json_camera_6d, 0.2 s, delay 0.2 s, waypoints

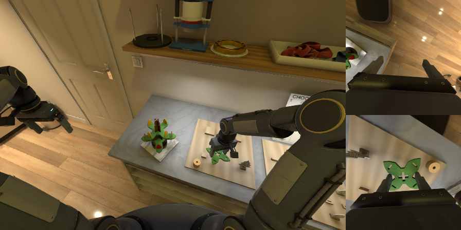R 234 199 691, 0 71 71, -98 14 -14, 63. L -474 60 536, 0 71 71, -100 2 -2, 110. Base. Camera 1586, 0 -70 -71
{"right": {"position": [0.234, 0.199, 0.691], "rotation": [0.199, 0.693, -0.693, -0.980, 0.144, -0.137], "gripper": 0.063}, "left": {"position": [-0.474, 0.060, 0.536], "rotation": [0.025, 0.709, -0.705, -1.000, 0.017, -0.018], "gripper": 0.110}, "base": [0.000, 0.000, 0.000]}

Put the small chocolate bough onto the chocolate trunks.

{"right": {"position": [0.190, 0.155, 0.673], "rotation": [0.330, 0.667, -0.667, -0.944, 0.238, -0.229], "gripper": 0.060}, "left": {"position": [-0.474, 0.060, 0.536], "rotation": [0.025, 0.710, -0.704, -1.000, 0.017, -0.018], "gripper": 0.110}, "base": [0.000, 0.000, 0.000]}
